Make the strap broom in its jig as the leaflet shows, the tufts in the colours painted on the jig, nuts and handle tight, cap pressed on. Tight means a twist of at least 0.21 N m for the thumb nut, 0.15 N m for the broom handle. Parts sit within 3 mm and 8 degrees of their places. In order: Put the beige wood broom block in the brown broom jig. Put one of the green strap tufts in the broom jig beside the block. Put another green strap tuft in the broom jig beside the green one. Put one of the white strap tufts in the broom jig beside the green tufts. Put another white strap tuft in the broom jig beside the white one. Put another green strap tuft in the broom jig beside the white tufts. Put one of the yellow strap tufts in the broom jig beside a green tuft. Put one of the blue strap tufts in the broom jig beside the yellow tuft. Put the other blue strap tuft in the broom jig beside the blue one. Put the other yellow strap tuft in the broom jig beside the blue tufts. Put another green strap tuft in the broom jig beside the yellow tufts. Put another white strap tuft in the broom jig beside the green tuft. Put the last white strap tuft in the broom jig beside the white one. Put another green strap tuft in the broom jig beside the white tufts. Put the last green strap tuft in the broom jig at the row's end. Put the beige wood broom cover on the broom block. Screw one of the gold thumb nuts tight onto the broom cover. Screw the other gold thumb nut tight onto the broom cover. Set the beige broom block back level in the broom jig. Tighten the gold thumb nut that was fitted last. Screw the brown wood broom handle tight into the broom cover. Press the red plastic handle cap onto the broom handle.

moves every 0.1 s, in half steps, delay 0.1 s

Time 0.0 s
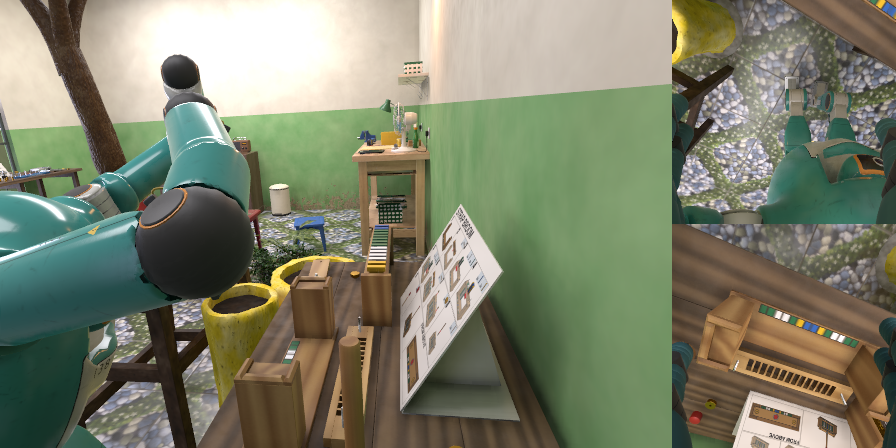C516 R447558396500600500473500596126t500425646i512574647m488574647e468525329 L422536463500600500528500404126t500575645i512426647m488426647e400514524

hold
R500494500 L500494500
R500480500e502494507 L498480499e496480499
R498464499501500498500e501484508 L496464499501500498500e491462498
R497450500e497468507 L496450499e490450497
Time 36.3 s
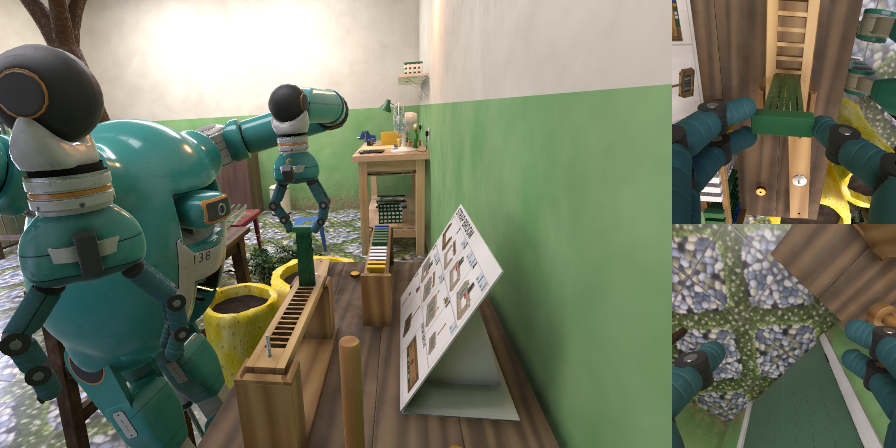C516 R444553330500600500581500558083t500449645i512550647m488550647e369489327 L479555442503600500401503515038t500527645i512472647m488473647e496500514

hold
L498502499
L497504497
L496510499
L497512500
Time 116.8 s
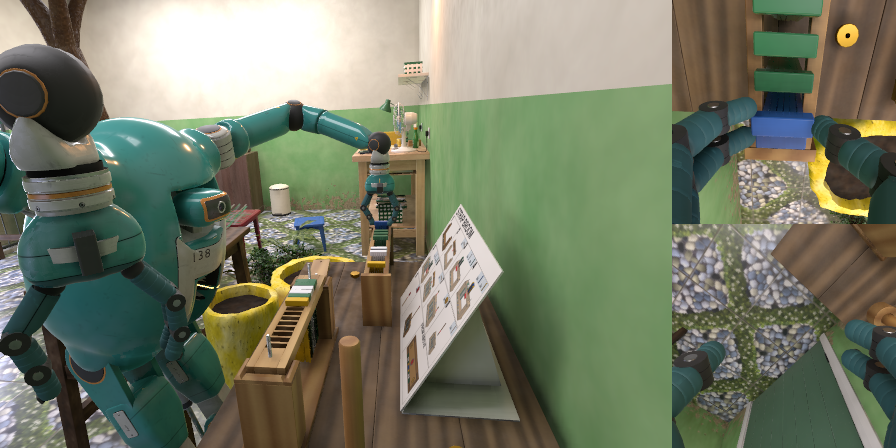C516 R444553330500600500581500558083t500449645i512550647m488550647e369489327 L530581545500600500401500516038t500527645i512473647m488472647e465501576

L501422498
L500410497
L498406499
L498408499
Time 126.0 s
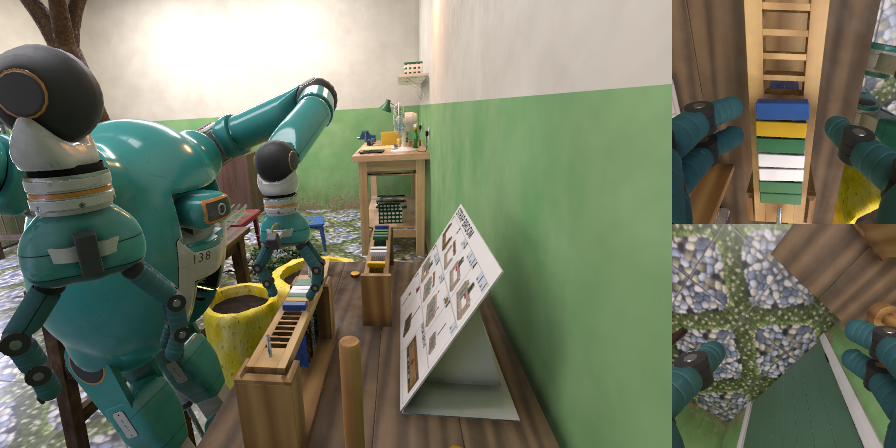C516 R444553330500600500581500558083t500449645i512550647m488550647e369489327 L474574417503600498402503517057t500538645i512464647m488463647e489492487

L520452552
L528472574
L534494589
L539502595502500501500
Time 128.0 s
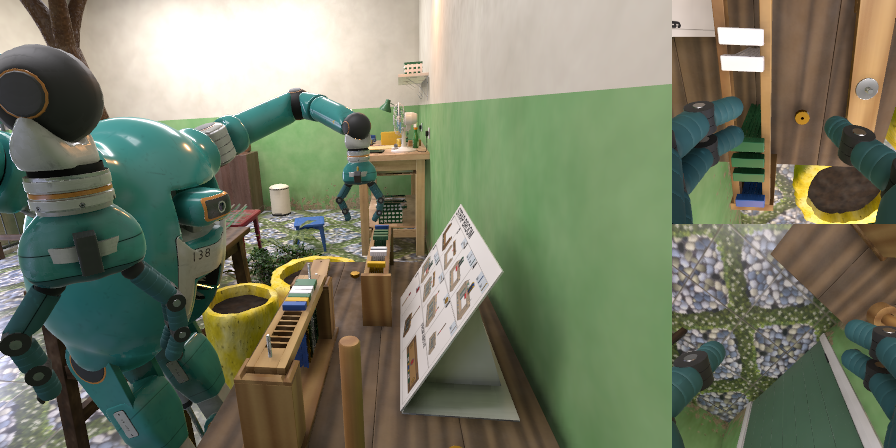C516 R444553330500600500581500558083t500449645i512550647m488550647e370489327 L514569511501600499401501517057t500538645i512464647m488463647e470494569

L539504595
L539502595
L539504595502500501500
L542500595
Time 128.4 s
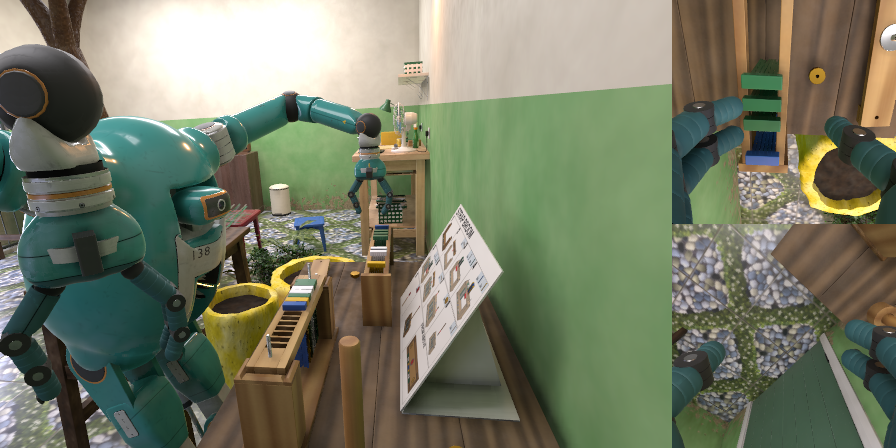C516 R444553330500600500581500558083t500449645i512550647m488550647e370488327 L524570534500600499401500516057t500538645i512464647m488463647e463496576

L540504591
L530524575
L521544553
L512558527
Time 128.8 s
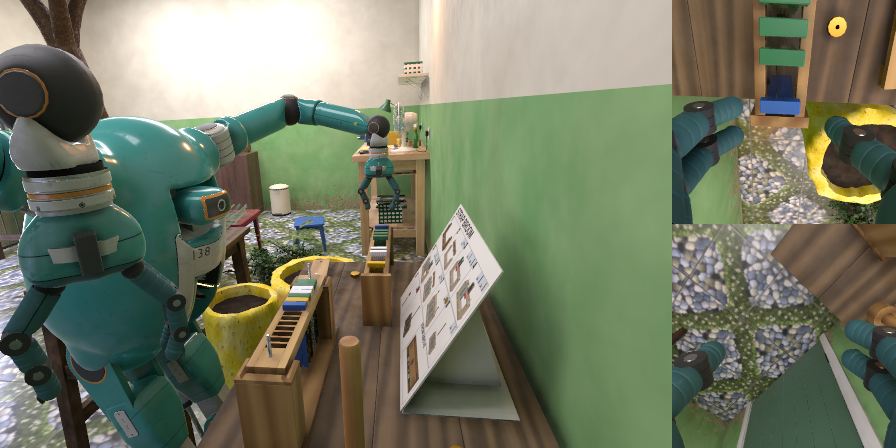C516 R444553330500600500581500558083t500449645i512550647m488550647e370488327 L530574549500600499401500516057t500538645i512464647m488463647e462497577

L505558509e513510493
Re499506504 L500550500
L498540499e508508496
L496536499
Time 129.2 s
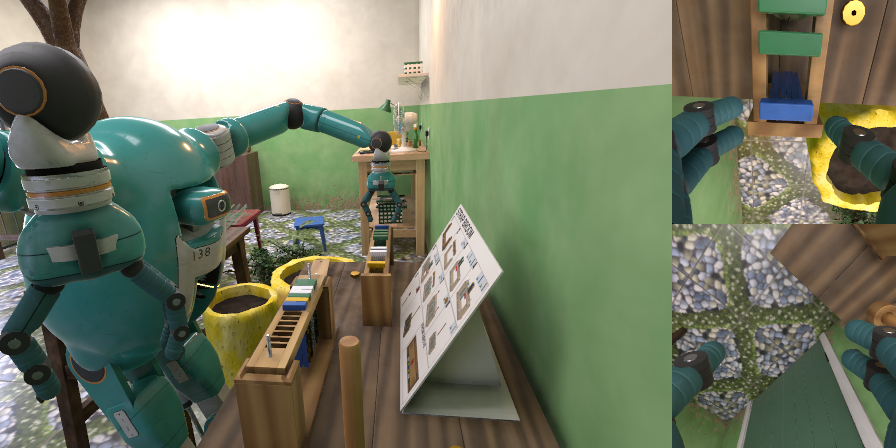C516 R444554330499600500581501558083t500449645i512550647m488550647e370489327 L530588552499600500401499516057t500538645i512464647m488463647e466502576

L504508498
L494522501
hold
hold
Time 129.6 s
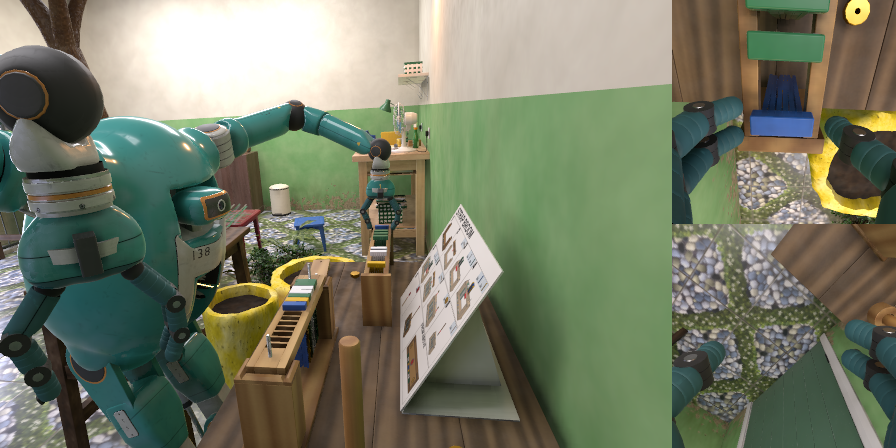C516 R444553330499600500581500558083t500449645i512550647m488550647e370488327 L531589552500600500401500516057t500538645i512464647m488463647e466502576

hold
Lt500496500i500504500m500504500
Lt500495500i500505500m500505500
Lt500495500i500505500m500505500
Lt500495500i500505500m500500499
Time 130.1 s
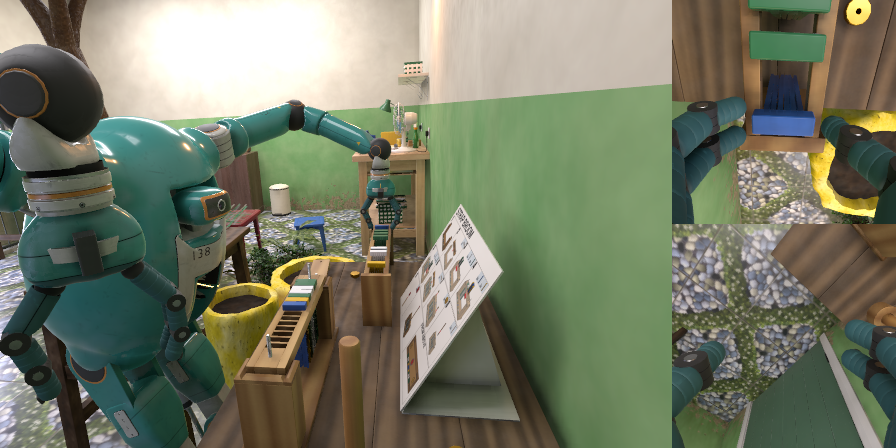C516 R444553330500600500581500558083t500449645i512550647m488550647e370488327 L531589552500600500401500516050t500534645i512467647m488465647e466502576

Lt500495500i500505500m500499500
Lt500495500i500506500
Lt500495500i500506500
Lt500495500i500501499
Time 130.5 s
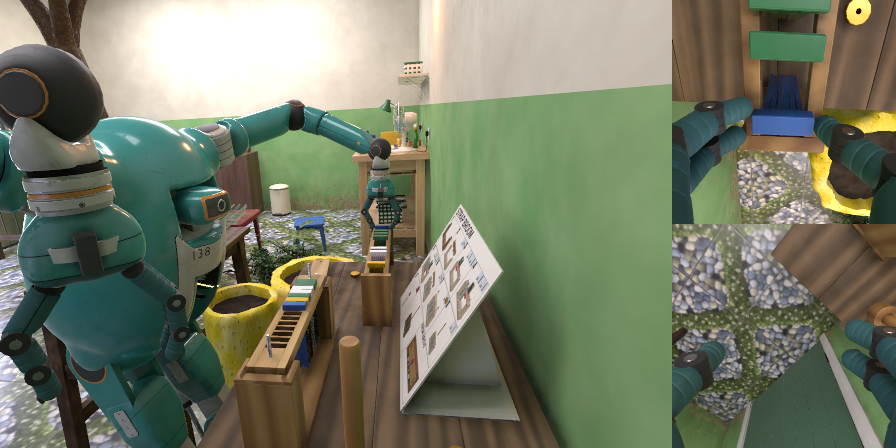C516 R444553330500600500581500558083t500449645i512550647m488550647e370488327 L531589552500600500401500516044t500529646i512470647m488464647e466502576

Lt500498500i500503499m500502500
Lt500495498i500506498m500505499
Lt500491497i500511498m500508499
Lt500490497m500509499
Li500512497m500507499
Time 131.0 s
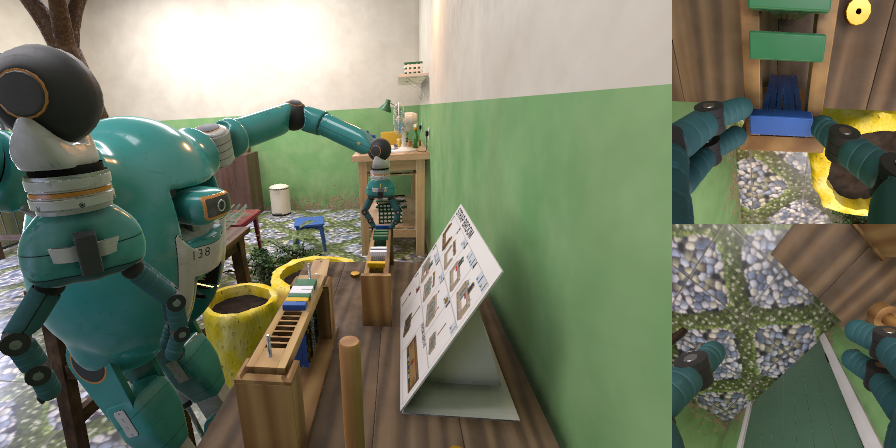C516 R444553330500600500581500558083t500449645i512550647m488550647e370488327 L531589552500600500401500516040t500527645i512470647m488469646e466502576

L500498500t500490498i500513497m500505499
L500492500i500514497
L501484498i500512497m500505499
L501474498
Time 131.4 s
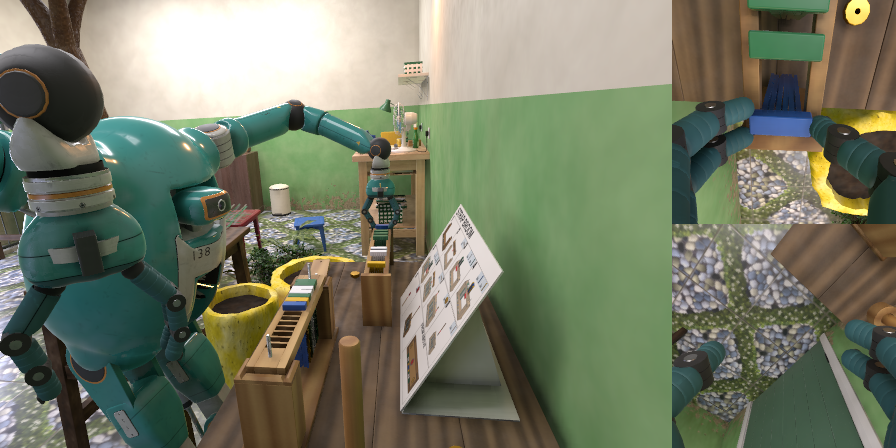C516 R444553330500600500581500558083t500449645i512550647m488550647e370488327 L531588552500600500401500516038t500526645i512472647m488470646e465501576

L500466500
L502452501
L502438501
L500424500
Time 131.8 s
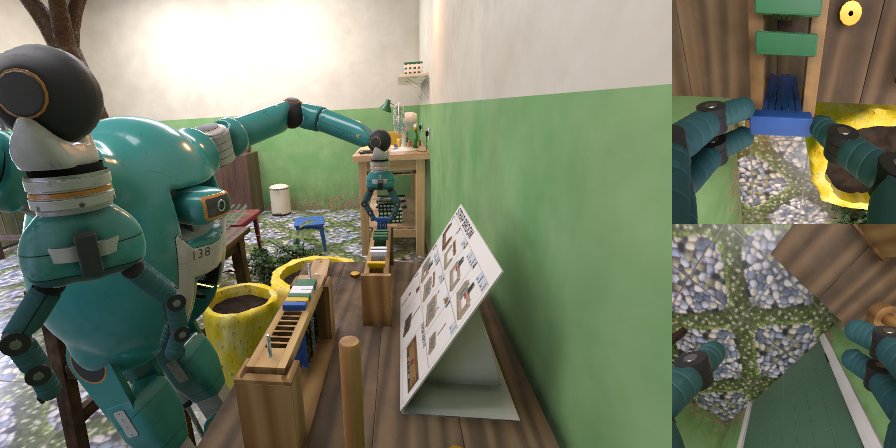C516 R444553330500600500581500558083t500449645i512550647m488550647e370488327 L531581552500600500401500516038t500526645i512472647m488471646e464500577

L500414497
L498410499
L497410500
L495410491
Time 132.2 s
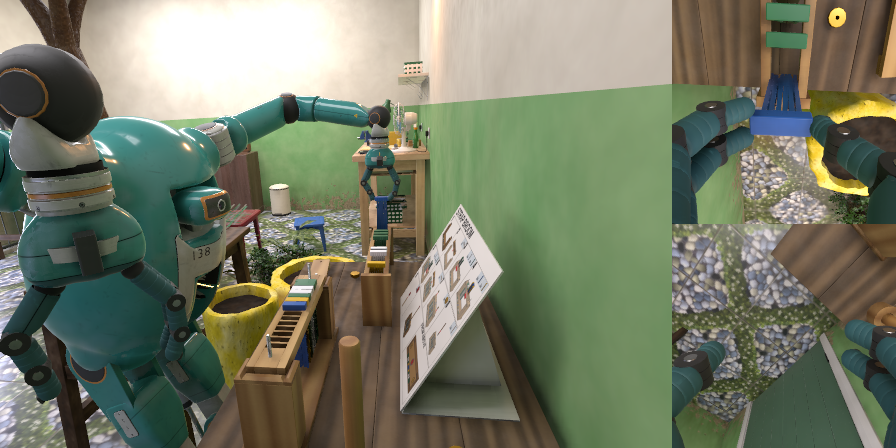C516 R444553330500600500581500558083t500449645i512550647m488550647e370488327 L531561551501600499401501516038t500526645i512472647m488471646e460495577

L490416477e496474492
L480436451
L472458426
L466482411
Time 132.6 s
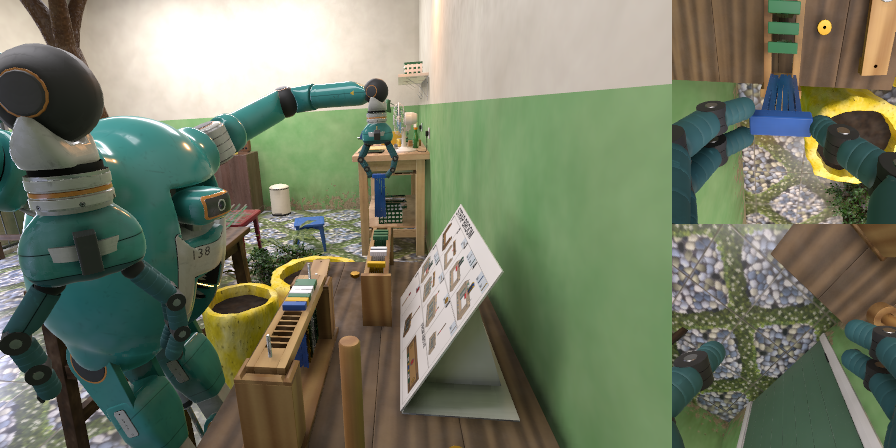C516 R444553330500600500581500558083t500449645i512550647m488550647e370488327 L528546546501600499401501516038t500526645i512472647m488471646e460491577

L464494404
L462500400
L462500400e522484476
L464500402
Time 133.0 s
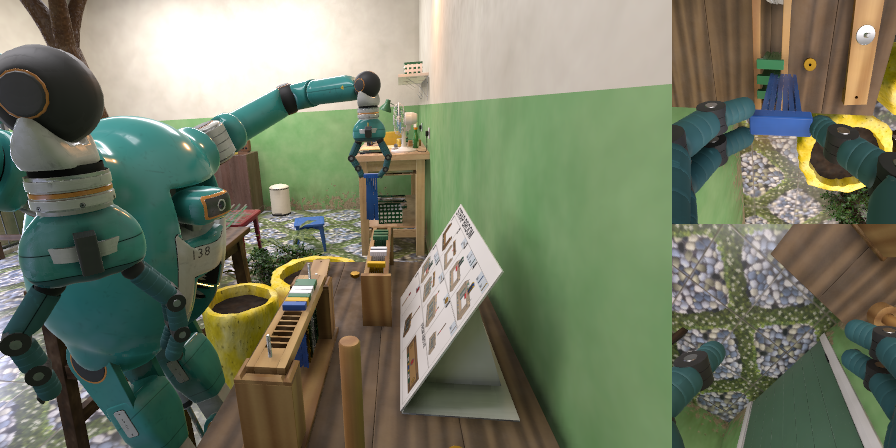C516 R444553330499600500581500558083t500449645i512550647m488550647e370488327 L519544524501600500401501516038t500526645i512472647m488471646e464488572

L462500403
L460502403500500500500
L461498402e532480457
L459496401
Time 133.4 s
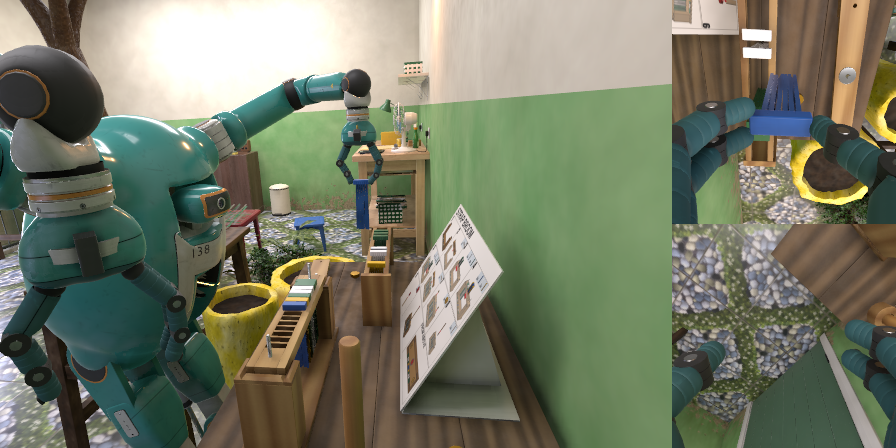C516 R444553330499600500581500558083t500449645i512550647m488550647e370488327 L511543503501600500401501516038t500526645i512472647m488471646e471485564

L459496401
L461500399e539482436
L462496397498500499500
L461496402
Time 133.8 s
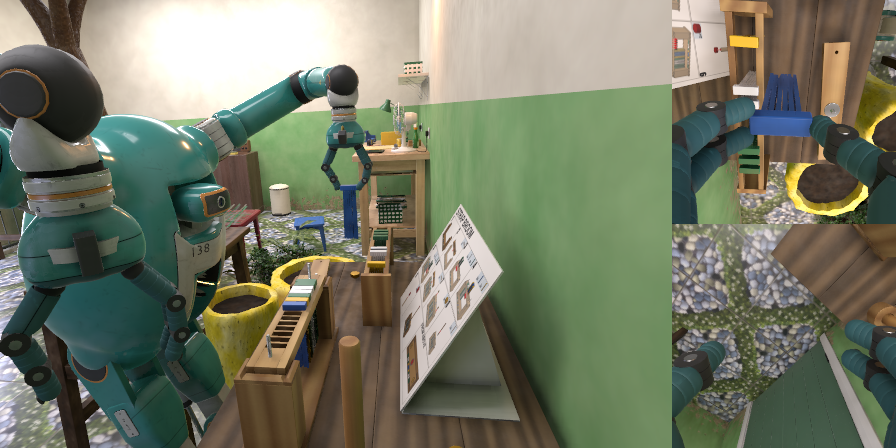C516 R444553330499600500581500558083t500449645i512550647m488550647e370488326 L503543484501600500401501516038t500526645i512472647m488471646e477481554

L460494403e527478422
L461500402
L462500400
L463494399e513482408
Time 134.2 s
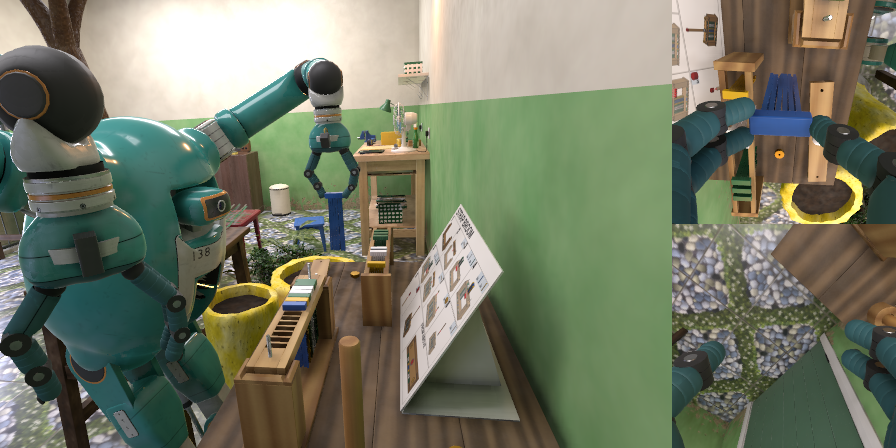C516 R444553330500600500581500558083t500449645i512550647m488550647e369488327 L493543460502600500401501516038t500526645i512472647m488471646e484477531

L462498400
L464498402
L464508404500500500500
L461496402t500489497i500510498m500505499e491490403
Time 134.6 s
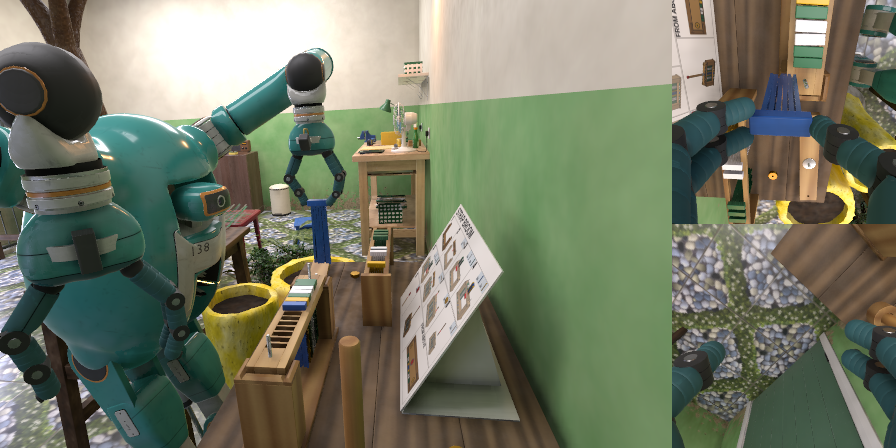C516 R444553330499600500581501558083t500449645i512550647m488550647e370488326 L485542439501600500401501516038t500526645i512472647m488471646e485475510

L458494402
L460498406
L465502413
L478520438
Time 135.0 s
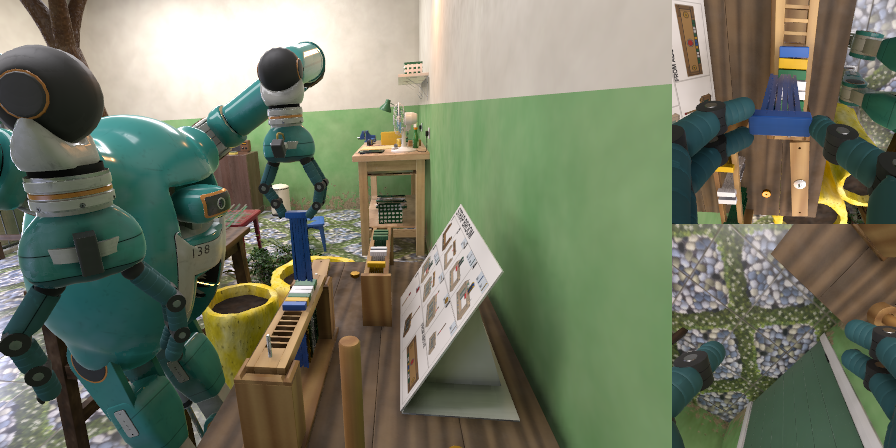C516 R444553330500600500581500558083t500449645i512550647m488550647e370488327 L477542421502600500401502516037t500526645i512472647m488471646e482474494

L488534467e495510465
L496536489
L498530499
L500514500
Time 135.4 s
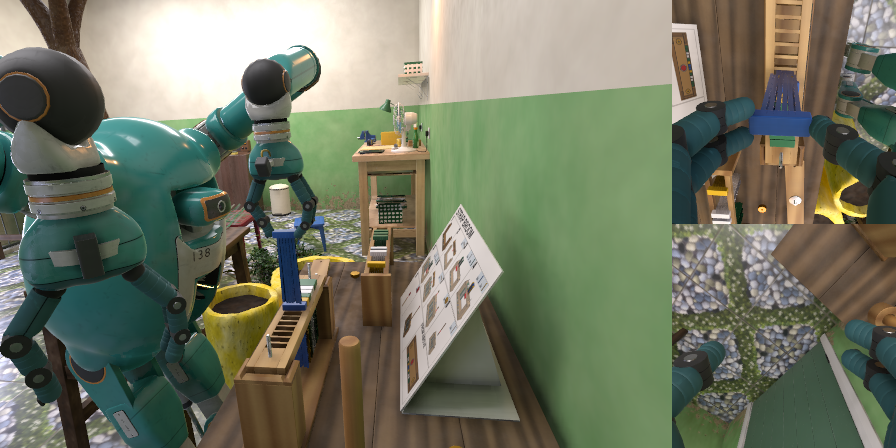C516 R444554330499600500581501558083t500449645i512550647m488550647e370489327 L474548412502600501401502516037t500526645i512472647m488471646e481478485

L500516500
L500510500
hold
hold
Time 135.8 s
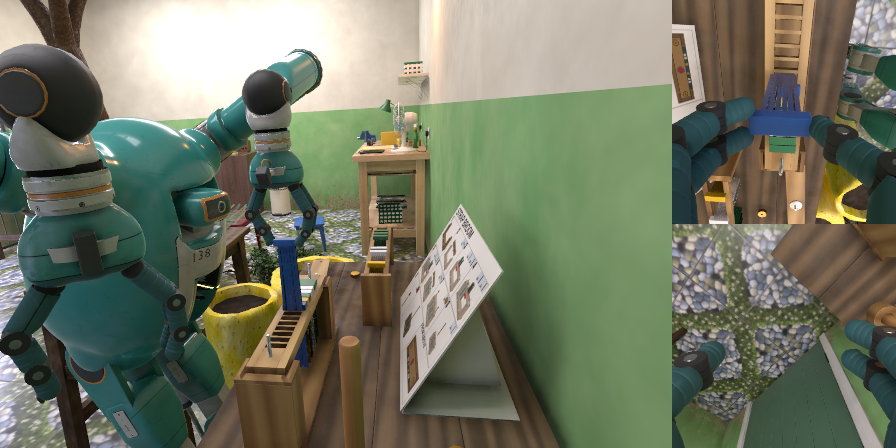C516 R444553330500600500581500558083t500449645i512550647m488550647e369488327 L474551412502600500401502516037t500526645i512472647m488471646e482478485

hold
L499502502
L497506500500502500500
L499508502
L499510502
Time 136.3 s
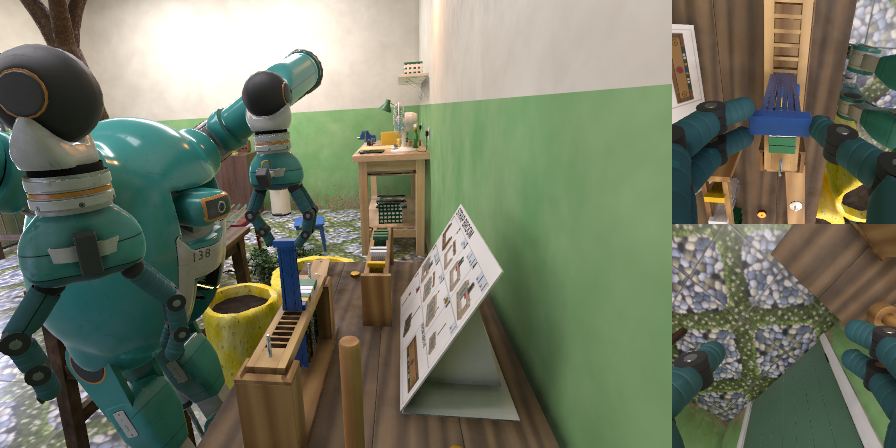C516 R444553330500600500581500558083t500449645i512550647m488550647e370488327 L473552412502600500401502517037t500526645i512472647m488471646e482479485

L499508502
L499508502
hold
hold
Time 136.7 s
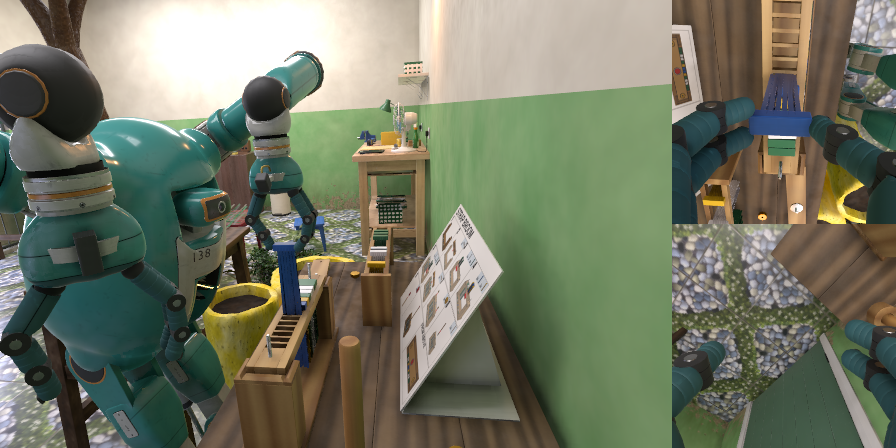C516 R444553330500600500581500558083t500449645i512550647m488550647e370488327 L473553412502600500401502517037t500526645i512472647m488471646e482479485

hold
L500502500
L499506502
L499508502
L500506500
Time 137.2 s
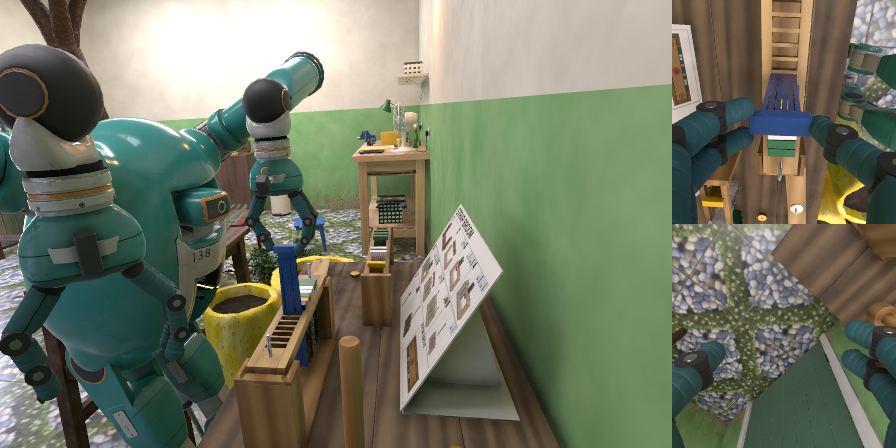C516 R444553330500600500581500558083t500449645i512550647m488550647e370488327 L473554412502600500401502517037t500526645i512472647m488471646e482480485

L498504499
hold
hold
hold
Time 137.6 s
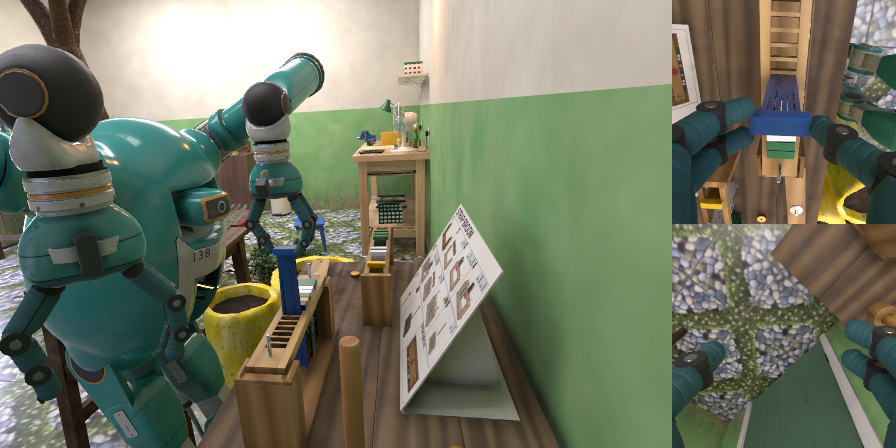C516 R444553330500600500581500558083t500449645i512550647m488550647e370488327 L473555412502600500401502517037t500526645i512472647m488471646e482480484

L500506500
L500514500
L503526500
L503534500
L500544500
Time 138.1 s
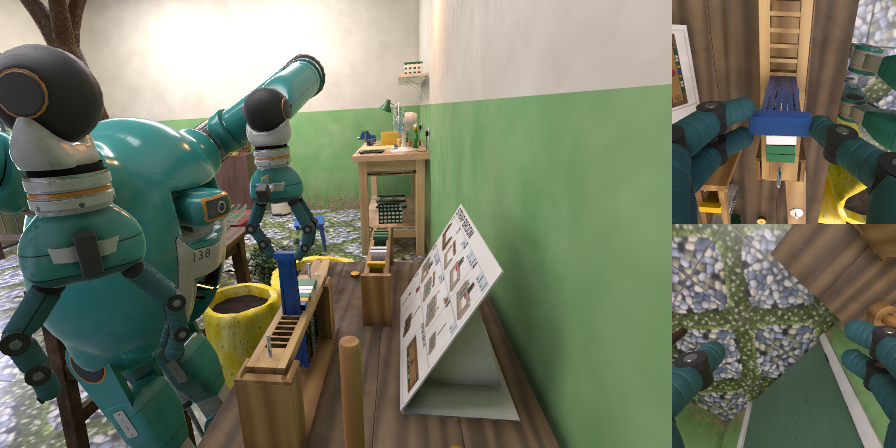C516 R444553330500600500581500558083t500449645i512550647m488550647e370488327 L473559412502600500401502517037t500526645i512472647m488471646e483483484

L500550500
L500552500
L500550500e502520488
L500550500
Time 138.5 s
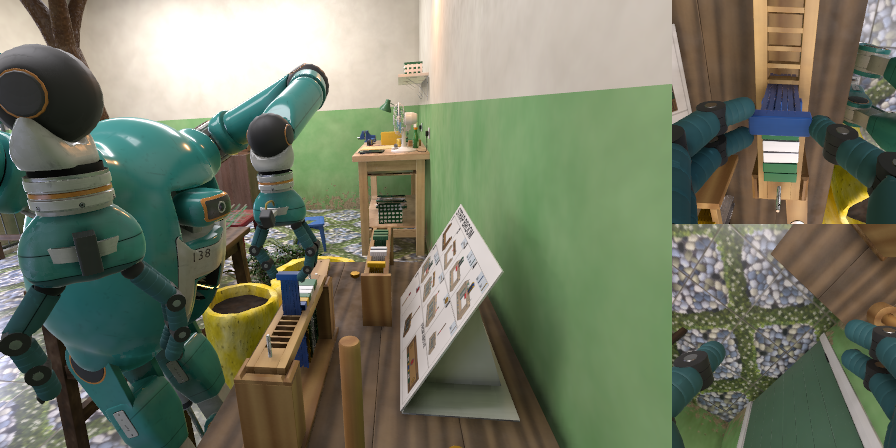C516 R444553330500600500581500558083t500449645i512550647m488550647e370488327 L473570412502600500401502517037t500526645i512472647m488471646e485488482

L501548498
L500544500
L501530498
L501522498
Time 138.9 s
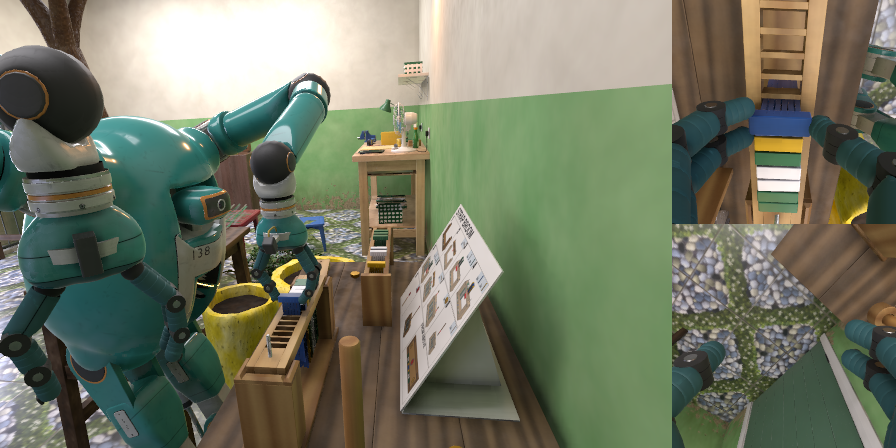C516 R444553330499600500581500558083t500449645i512550647m488550647e370488327 L473579412502600500401502517037t500526645i512472647m488471646e485492480

L498516499
hold
L500502500
hold
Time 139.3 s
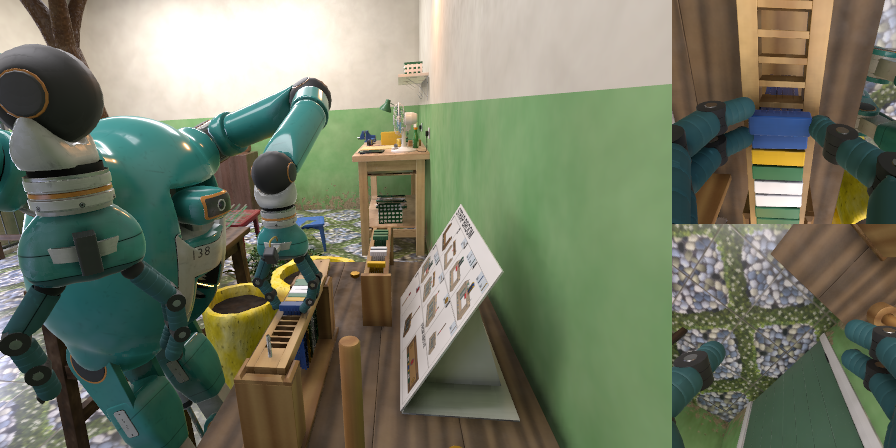C516 R444553330500600500581500558083t500449645i512550647m488550647e370488327 L473582412502600500401502517037t500526645i512472647m488471646e485494479

hold
Lt500492498i500508499m500504499
Lt500497500i500503500m500501500
Lt500501500i500499500m500499500
Lt500502500i500498500m500498500
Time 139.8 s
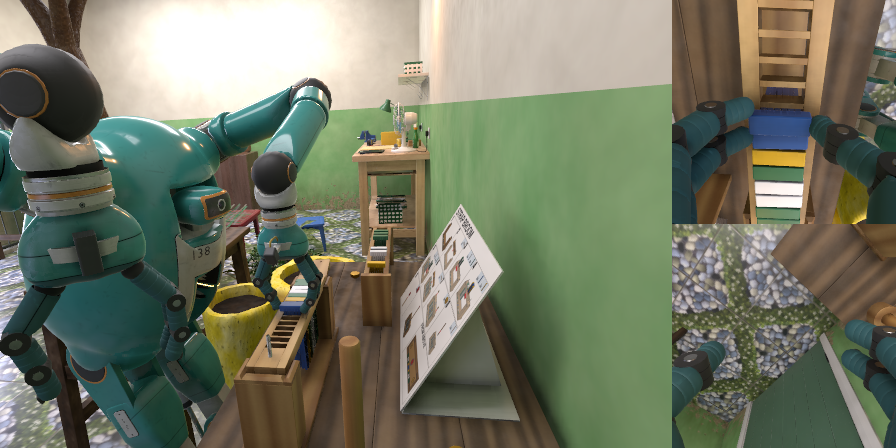C516 R444553330500600500581500558083t500449645i512550647m488550647e370488327 L473582412502600500401502517039t500526646i512471647m488470646e486494479

Lt500503500i500497500m500497500
Lt500504500i500496500m500496500
Lt500510500i500492500m500492501
Li500494500m500494501
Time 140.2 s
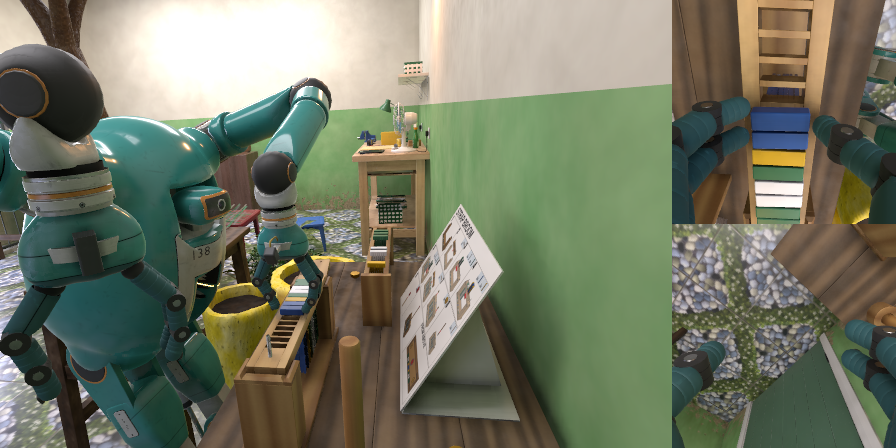C516 R444553330500600500581500558083t500449645i512550647m488550647e370488327 L473582412502600500401502517048t500532646i512467647m488466646e486494479

Lm500498501
hold
Lm500501500
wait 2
L499492502
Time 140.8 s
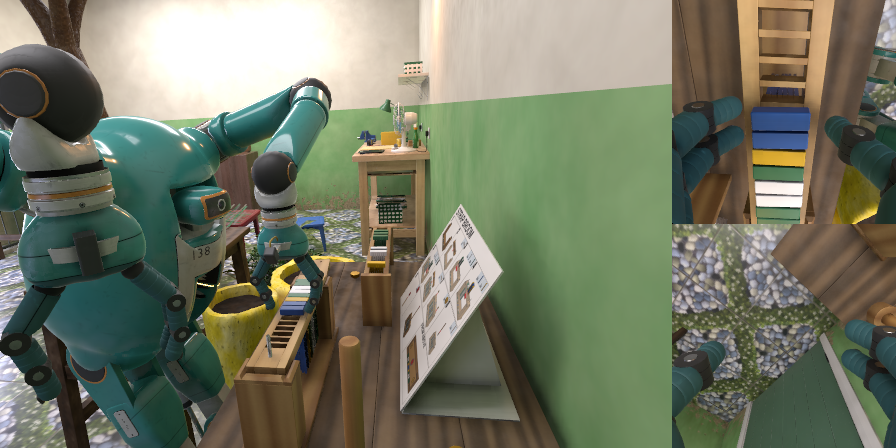C516 R444553330500600500581500558083t500449645i512550647m488550647e370488327 L473582412502600500401502517058t500538646i512463647m488463647e486494479

L499482502
L502462501
L506448505
L517446524
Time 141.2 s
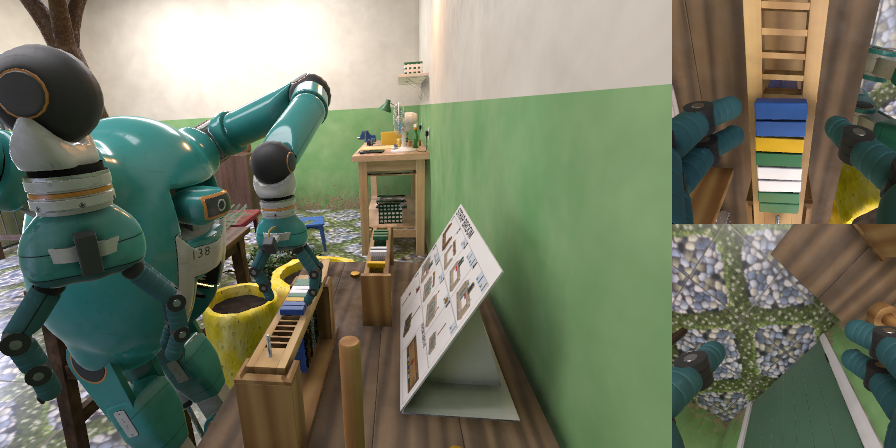C516 R444553330500600500581500558083t500449645i512550647m488550647e370488327 L474574412502600500401502517058t500538646i512463647m488463647e485490481

L529454544
L544472563502500501500e515478568
L554492577
L559502583
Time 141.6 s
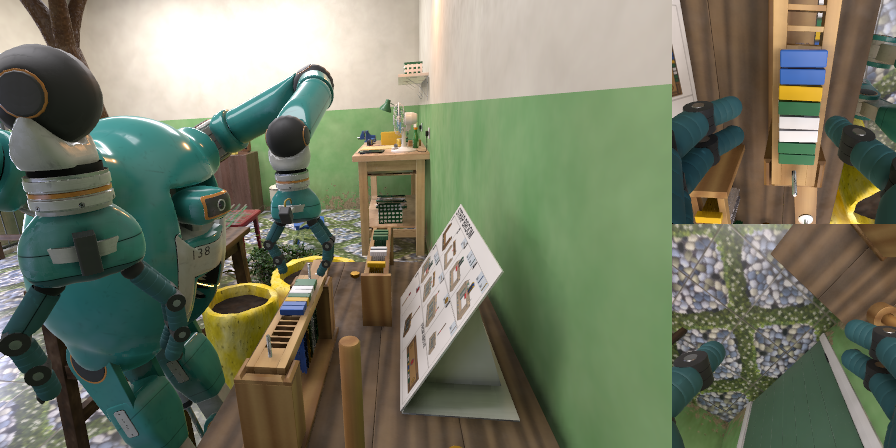C516 R444553330500600500581500558083t500449645i512550647m488550647e370488327 L481568422502600500401502517058t500538646i512463647m488463647e487486491

L559506583
L559504583499500502500
L559504586e505502583
L561504587502498501500
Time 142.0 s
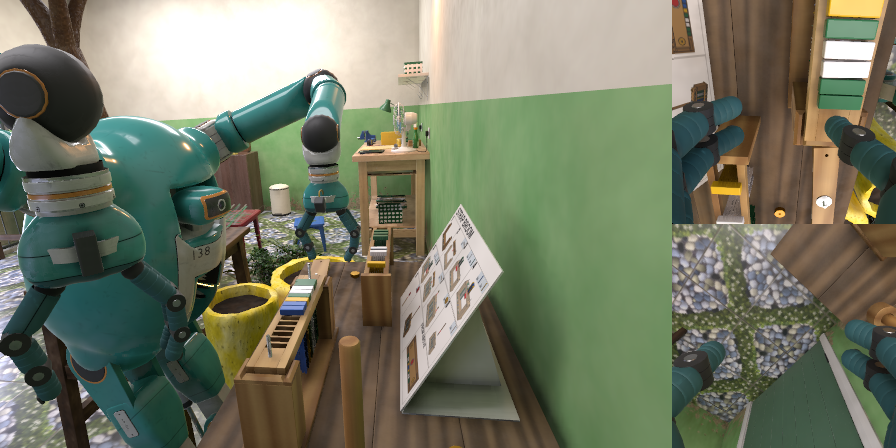C516 R444553330500600500581500558083t500449645i512550647m488550647e370488327 L495569443501600499401501517058t500538646i512463647m488463647e491487514

L558504585
L559504583
L558508585
L559508583e488510562
